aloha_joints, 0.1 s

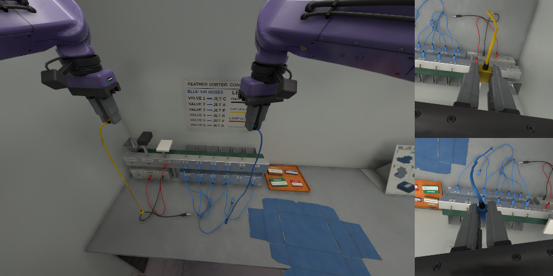R joints 162 17 41 82 12 -113 59, 461 -126 581, 3 1 -100, -24 97 0, 13. L joints 168 23 22 80 13 -116 48, 479 272 590, 3 0 -100, 11 99 1, 17. Torso joints 838. Base. Head 0 38. Camera 137 0 787, 79 0 -62, 0 -100 0
[2.939, 0.397, 0.379, 1.391, 0.225, -2.032, 0.838, 0.18, 2.833, 0.296, 0.717, 1.434, 0.213, -1.974, 1.029, 0.14, 0.838, 0.000, 0.000, 0.000, 0.000, 0.665]

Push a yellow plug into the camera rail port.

[2.939, 0.397, 0.379, 1.391, 0.225, -2.033, 0.838, 0.00, 2.833, 0.297, 0.717, 1.434, 0.213, -1.974, 1.029, 0.00, 0.838, 0.000, 0.000, 0.000, -0.001, 0.664]
